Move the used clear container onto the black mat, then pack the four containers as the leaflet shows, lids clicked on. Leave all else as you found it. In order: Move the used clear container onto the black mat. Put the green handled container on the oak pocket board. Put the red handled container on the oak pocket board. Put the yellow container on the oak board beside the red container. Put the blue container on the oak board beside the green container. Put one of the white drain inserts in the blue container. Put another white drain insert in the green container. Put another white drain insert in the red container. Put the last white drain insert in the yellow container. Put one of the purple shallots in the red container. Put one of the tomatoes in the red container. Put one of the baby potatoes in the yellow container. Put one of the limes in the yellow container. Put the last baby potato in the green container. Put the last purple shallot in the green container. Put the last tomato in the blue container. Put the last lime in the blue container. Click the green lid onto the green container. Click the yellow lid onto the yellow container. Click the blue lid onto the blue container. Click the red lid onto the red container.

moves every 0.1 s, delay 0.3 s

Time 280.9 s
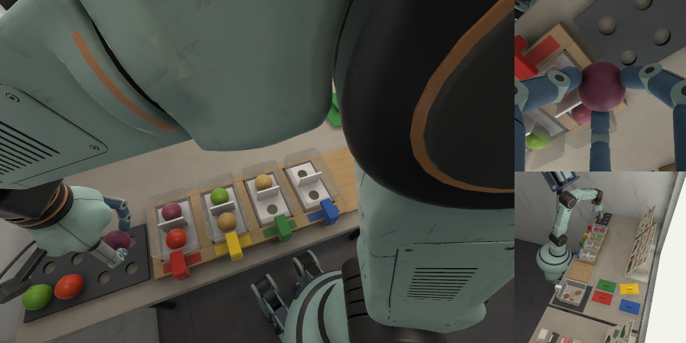C558 R443605279499600500434499575038t500474647i523514646m476514647e528512271 E471557

R551500518500508499500
R549501520500508499500
R548501522500509498500
R549500523500509498500
R548499524500509499500
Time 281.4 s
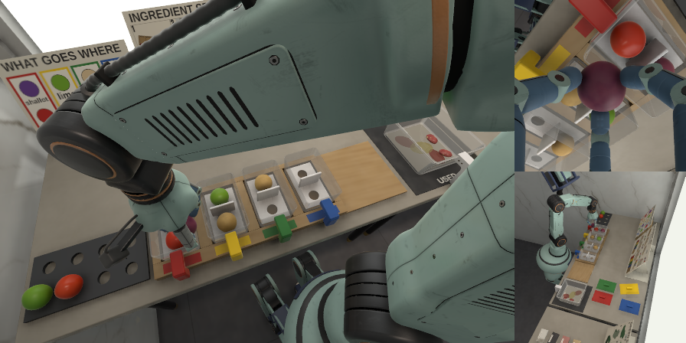C558 R472605288499600500447499585038t500474647i523514646m476514647e552508265 E471557

R547500525500509499500
R547502525501508499500
R544507523501508499500
R528520515
R511532507501502498500
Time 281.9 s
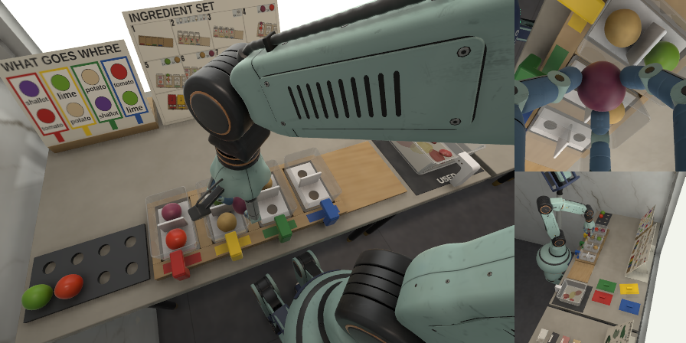C558 R499606300499600499462500593038t500474647i524514646m476514647e562509249 E471557

R502531503
R500521501t500505498i494496498m507496497
R500511500t500502499i498499499m502499499
Rt500499500i501501500m499500500
Rt500496500i503502500m497501500
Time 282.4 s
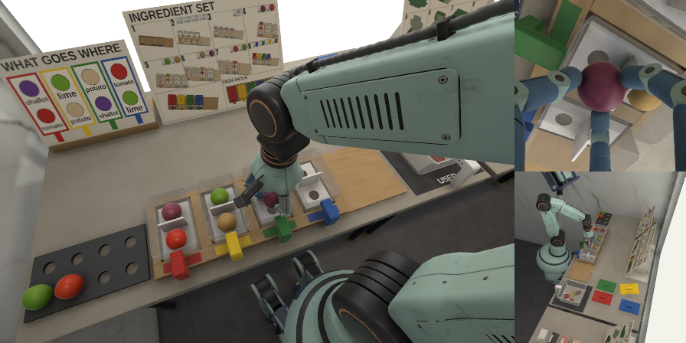C558 R510618305500600500468500595038t500474647i524514646m476514647e556508250 E471557

Rm497501500
hold
Rt500496501
Rt500495501i503501500m497501500
Rm496502500
